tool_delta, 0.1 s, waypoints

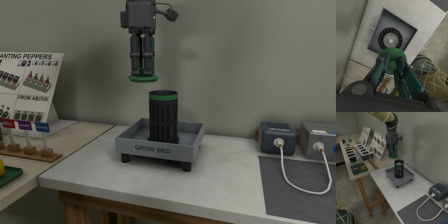R -62 59 622, -1 100 0, -8 0 -100, 22. Camera 1099, 0 27 96, 100 0 0

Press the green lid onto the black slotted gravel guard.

R546484503501501500491
